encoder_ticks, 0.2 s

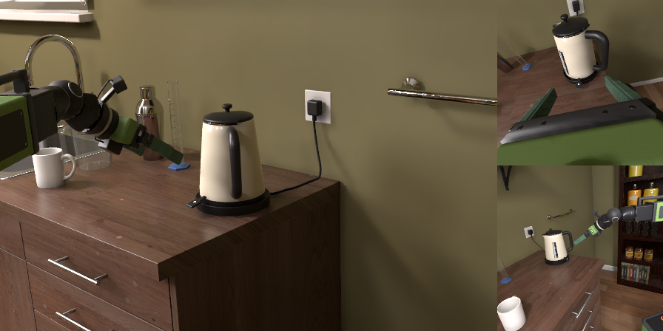R joints -76 62 -35 -46 45, 339 711 1090, 57 58 -59, 71 -70 0, 110. Torso joints 740. Camera 488 -628 1456, 3 96 -29, 100 -4 -5
1187,62,1652,1529,2556,110,740

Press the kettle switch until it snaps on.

1187,53,1634,1547,2567,110,740
